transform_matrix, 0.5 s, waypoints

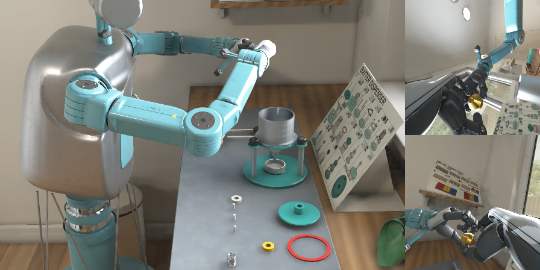R 550 134 284, -10 73 -68, 63 57 52, 15, tips 14 26 124, 15 68 125, 6 45 63. L 561 137 283, 73 -60 -32, 13 59 -80, 29, tips 16 -16 107, 16 -77 108, 6 -44 74. Base. Camera 448 -1522 865, -4 89 -45, 100 3 -3
right matrix: -0.769 0.631 -0.101 0.550 0.375 0.574 0.727 0.134 0.517 0.521 -0.679 0.284; gripper: 0.015; thumb: 0.014 0.026 0.124; index: 0.015 0.068 0.125; middle: 0.006 0.045 0.063
left matrix: -0.668 0.131 0.732 0.561 -0.542 0.588 -0.600 0.137 -0.509 -0.798 -0.321 0.283; gripper: 0.029; thumb: 0.016 -0.016 0.107; index: 0.016 -0.077 0.108; middle: 0.006 -0.044 0.074
base: 0.000 0.000 0.000

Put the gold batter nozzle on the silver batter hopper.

right matrix: -0.769 0.631 -0.102 0.550 0.375 0.574 0.728 0.134 0.517 0.522 -0.679 0.284; gripper: 0.000; thumb: 0.015 0.036 0.122; index: 0.016 0.059 0.123
left matrix: -0.668 0.131 0.732 0.506 -0.542 0.588 -0.600 0.198 -0.509 -0.798 -0.321 0.281; middle: 0.006 -0.044 0.073
